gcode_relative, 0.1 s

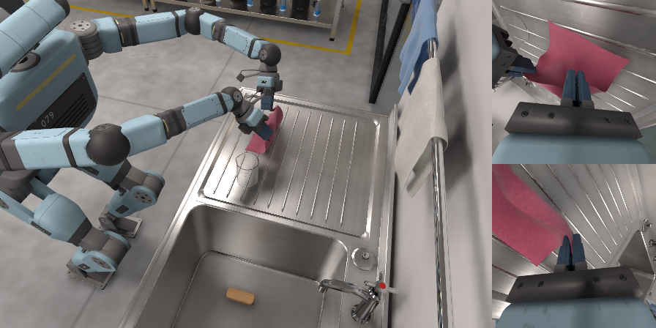R 766 162 990, 68 7 -73, 67 -47 58, 2. L 732 293 993, 12 -53 -84, 12 85 -52, 2. Camera 944 -663 1831, -19 62 -76, 96 29 0

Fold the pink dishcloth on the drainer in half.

T1 G91 G1 X-6.7 Y1.0 Z-0.8 A-0.4 B-0.2 C0.0 S0.3
T2 G91 G1 X-3.8 Y1.3 Z-1.1 A0.9 B-1.0 C-1.3 S0.0
